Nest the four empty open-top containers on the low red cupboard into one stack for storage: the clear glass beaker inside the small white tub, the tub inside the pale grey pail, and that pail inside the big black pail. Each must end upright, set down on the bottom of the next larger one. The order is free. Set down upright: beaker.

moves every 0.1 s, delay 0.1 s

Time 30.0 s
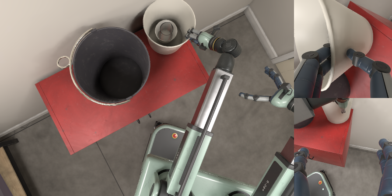C587 R610695278448565555573500569126t500425646i512574647m488574647e635663222 L550730339447571546562570464002t500514644i512493646m488497645e573688287

L500488498
L501478496
L503466493
L505457489
L506447485
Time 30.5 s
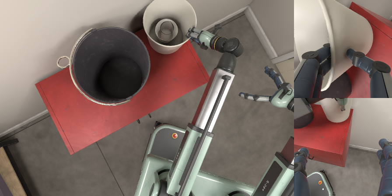C587 R610695278448565555573500569126t500425646i512574647m488574647e635663222 L551725338447571546562570464002t500514644i512493646m488497645e574683287

L507441481501499502500
L507436480
L507435480
L507433482501499502500
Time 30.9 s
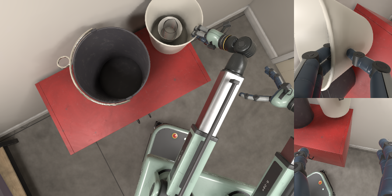C587 R610695278448565555573500569126t500425646i512574647m488574647e635663222 L553707333447571546562570465002t500514644i512493646m488497645e576668282

L506433484
L503432488501498502500
L501431490
L498431491501498501500
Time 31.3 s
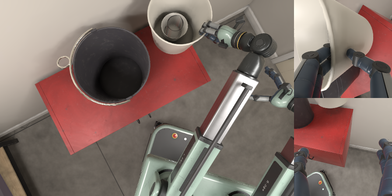C587 R610695278448565555573500569126t500425646i512574647m488574647e635663222 L555684328446571546562570465002t500514644i512493646m488497645e578649278

L495431491501498501500
L490432490501497502500
L484434489501496502500
L475439485501494502500
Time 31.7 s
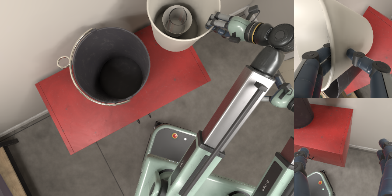C587 R610695278448565555573500569126t500425646i512574647m488574647e635663222 L554661325446571545564570467002t500514644i512493646m488497645e578629277

L467445481501493502500
L458455476501492502500
L451464473501491502500
L446475471501489502500
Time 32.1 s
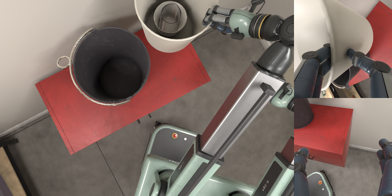C587 R610695278448565555573500569126t500425646i512574647m488574647e635663222 L544642319442571541565570471002t500514644i512493646m488497645e571613274

L442484471501489502500
L441492471501489502500i500517491
L440497472500489502500
L440502472500489502500
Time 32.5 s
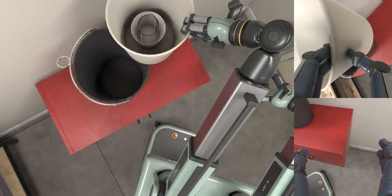C587 R610695278448565555573500569126t500425646i512574647m488574647e635663222 L525636308438571534568570480002t500514644i512493646m488497645e557608269

L441505473500489502500
L445505475501490502500
L451504478501491502500
L460503482500492502500
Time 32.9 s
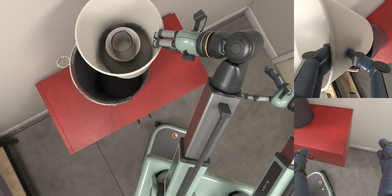C587 R610695278448565555573500569126t500425646i512574647m488574647e635663222 L504638298434571525570570488002t500514644i512493646m488497645e542610264

L469503486500494502500
L481501491
hold
hold
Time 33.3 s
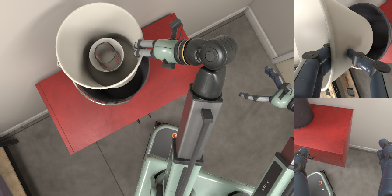C587 R610695278448565555573500569126t500425646i512574647m488574647e635663222 L492639293432571520571570494002t500514644i512493646m488497645e532612261

hold
L501510500
L501522500
L501537500
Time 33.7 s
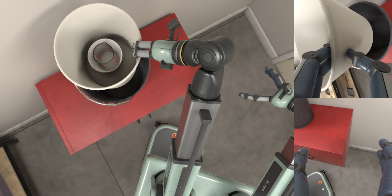C587 R610695278448565555573500569126t500425646i512574647m488574647e635663222 L492640292432570520571570494002t500514644i512493646m488497645e532613261

L501545499
L501552499
L502554499500500501500
L502554499500500499500i500518490m500514493
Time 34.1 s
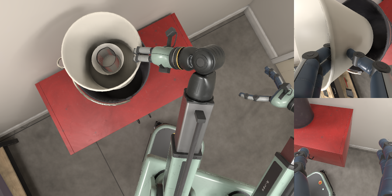C587 R610695278448565555573500569126t500425646i512574647m488574647e635663222 L492655292432570520571570494002t500514644i512493646m488497645e532626260

L502551499500500497500
L501544499499500494500
L500537499499500490500
L499528500499500486500
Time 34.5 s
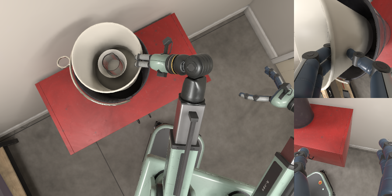C587 R610695278448565555573500569126t500425646i512574647m488574647e635663222 L492673292435573520574567494002t500514644i512494646m488497646e531641258

L497522500498500483500
L496516500498500480500
L495513500498500479500
L495511500498500478500
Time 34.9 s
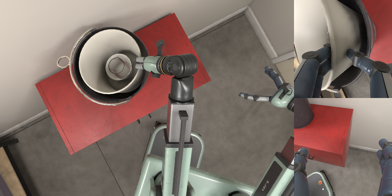C587 R610695278448565555573500569126t500425646i512574647m488574647e635663222 L492683292450585518585551493001t500514644i512494646m488497646e522643259

L496511500497500477500
L496511500497500477500
L495512500497500477500
L495514500498501477500
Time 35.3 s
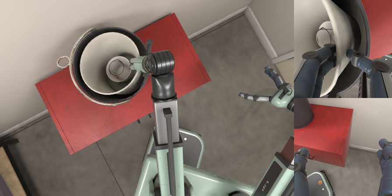C587 R610695278448565555573500569126t500425646i512574647m488574647e635663222 L490688293475596516596526492000t500513644i512495645m488498645e509641261

L495517500498501476500
L496521500498500476500
L496525500497500476500i500514493
L497530500497500478500
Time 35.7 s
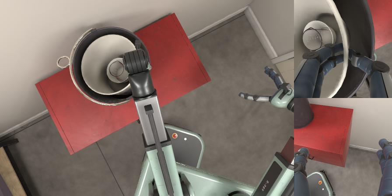C587 R610695278448565555573500569126t500425646i512574647m488574647e635663222 L489695293503599514600499491000t500513644i512496644m488498645e494645262

L498535500498500480500
L499541499499500485500
L499544499499500489500
L499541499
